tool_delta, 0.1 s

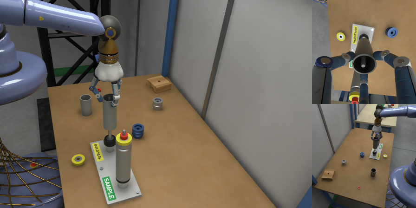R -116 534 759, 0 100 0, 100 0 4, 43, tips 0 -30 146, 26 15 146, -25 15 146. Base. Camera 791, 5 58 81, 100 -9 0

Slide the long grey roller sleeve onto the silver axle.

R500500543500500500485t500517494i480487491m520489491 B500500500
